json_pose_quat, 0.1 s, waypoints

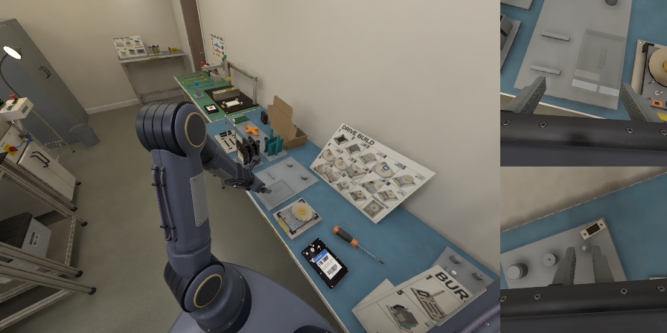R 529 -664 80, 35 -35 -87, -71 -71 0, 22. L 492 233 126, 61 -22 -76, -35 -94 0, 101. Camera 44 39 736, 61 34 -71, 49 -87 0
{"right": {"position": [0.529, -0.664, 0.080], "rotation": [0.098, 0.893, -0.369, 0.238], "gripper": 0.022}, "left": {"position": [0.492, 0.233, 0.126], "rotation": [0.058, 0.925, -0.166, 0.338], "gripper": 0.101}}

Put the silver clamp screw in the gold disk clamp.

{"right": {"position": [0.528, -0.663, 0.080], "rotation": [0.100, 0.891, -0.372, 0.240], "gripper": 0.040}, "left": {"position": [0.492, 0.234, 0.126]}}
